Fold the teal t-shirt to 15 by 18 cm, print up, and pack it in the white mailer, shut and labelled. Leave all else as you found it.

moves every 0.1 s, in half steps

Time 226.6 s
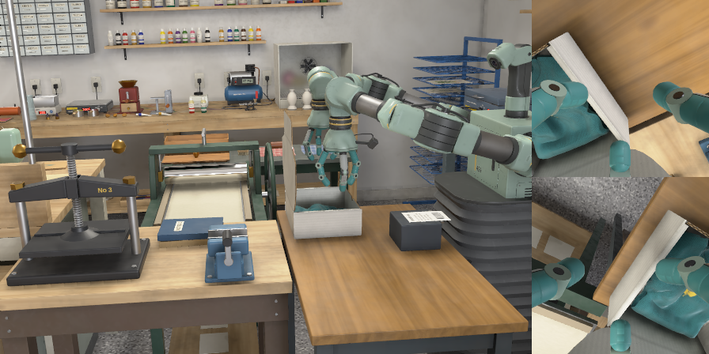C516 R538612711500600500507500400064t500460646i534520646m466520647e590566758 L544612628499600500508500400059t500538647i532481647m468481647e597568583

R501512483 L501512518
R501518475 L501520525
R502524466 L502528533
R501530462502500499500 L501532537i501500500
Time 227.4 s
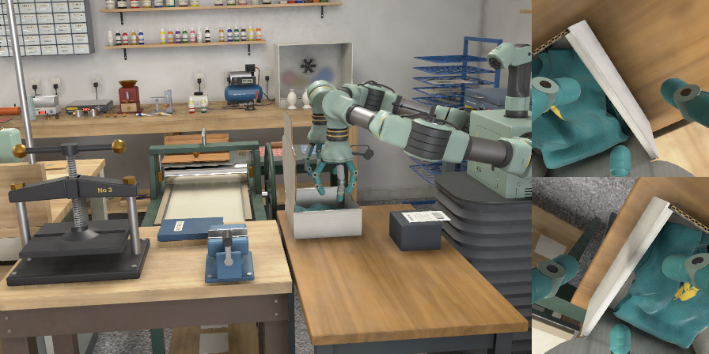C516 R538623701500600501508501400072t500456646i538522646m462522647e586572752 L543622639500600500508500400069t500543647i537479647m463479647e592575589

R501536475 L502538527
R501534481500498500500 L501534518
R503530489 L502532508
R503528495 L502528501
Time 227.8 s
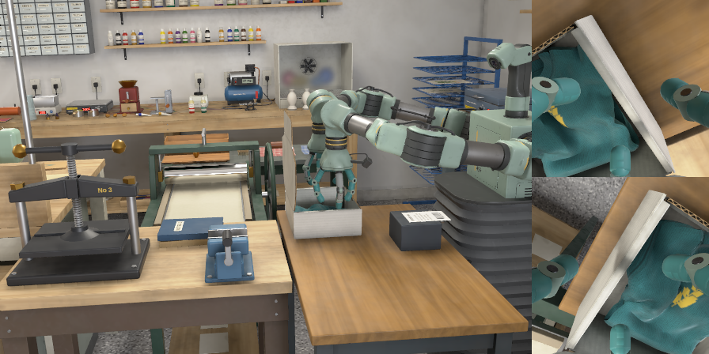C516 R538629698500600501508501400072t500456646i538522646m462522647e584576750 L543629642500600500508500400069t500543647i537479647m463479647e591579591

R504526501 L503528497
R504528505 L503528497
R502528506 L503526497
R502526506 L503526497
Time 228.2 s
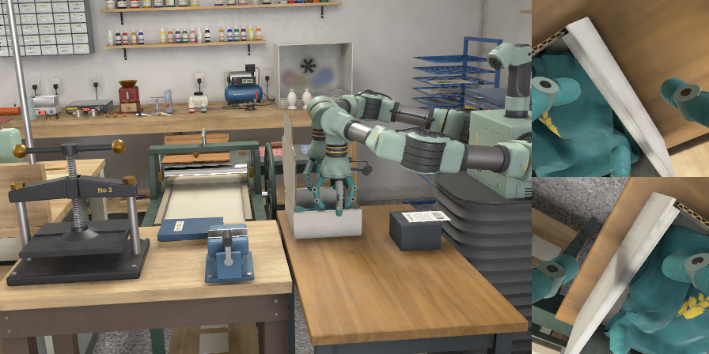C516 R538634698500600501508500400072t500456646i538522646m462522647e584579751 L543634642499600500508500400069t500543647i537479647m463479647e590583590

R502526506 L503526495
R504524505 L503524495
R502524506 L503524495
R502524506 L503524495
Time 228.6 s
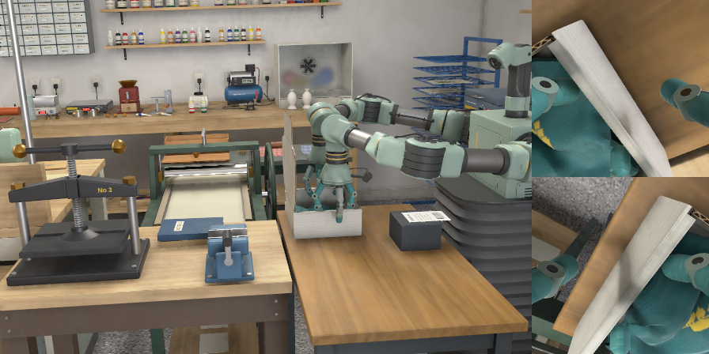C516 R538639699500600501508500400072t500456646i538522646m462522647e584582753 L543639641500600500508500400069t500543647i537479647m463479647e590586589

R502526506 L503526495
R503524503 L502524493
R503520503 L503520495
R502514501 L503514495
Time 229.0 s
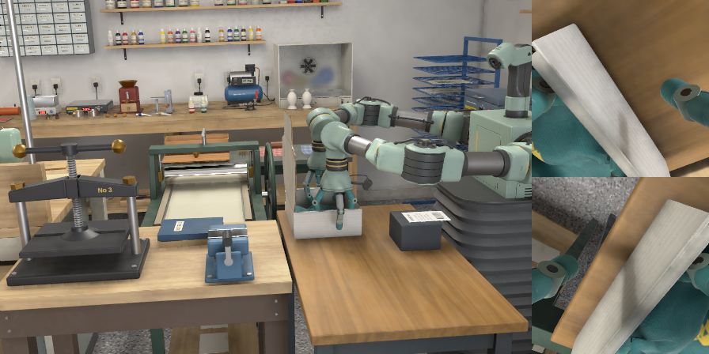C516 R538643700500600501508500400072t500456646i538522646m462522647e584585754 L543643641500600500508500400069t500543647i537479647m463479647e590589588

R502506501
hold
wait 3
R502500499 L502500499
R502504499 L502504499
